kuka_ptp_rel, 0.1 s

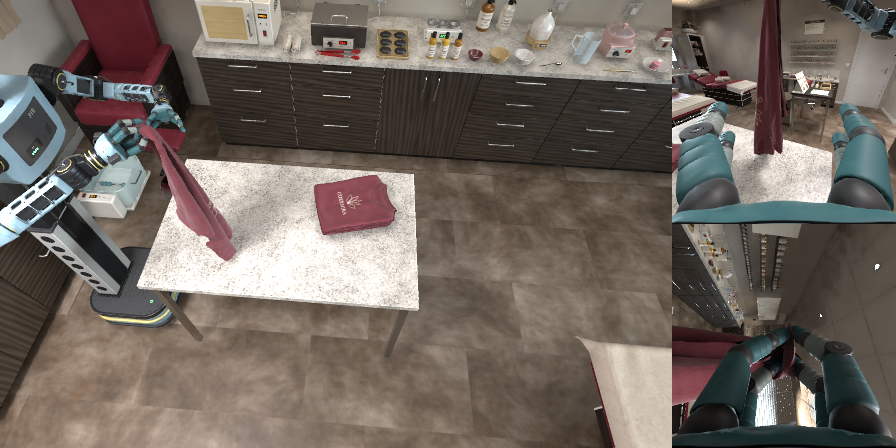R joints 94 62 -82 112 -5 -9 97, 599 -111 742, 73 65 21, -19 -10 98, 0, tips 18 -1 131, 19 12 133, -19 8 132, -19 -6 133. L joints -9 45 5 108 -48 59 -172, 458 199 445, 38 -93 0, -93 -38 0, 112, tips 18 66 131, 19 -66 131, -19 -66 131, -19 66 131. Torso joints 933. Base. Camera 1212 -928 1540, -4 56 -83, 100 8 1

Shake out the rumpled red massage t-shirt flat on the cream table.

R: PTP_REL {A1 -0.72, A2 -1.10, A3 0.29, A4 0.21, A5 -1.18, A6 -3.93, A7 -0.36}
L: PTP_REL {A1 -0.48, A2 -1.22, A3 0.08, A4 0.17, A5 -1.23, A6 -0.55, A7 -0.14}
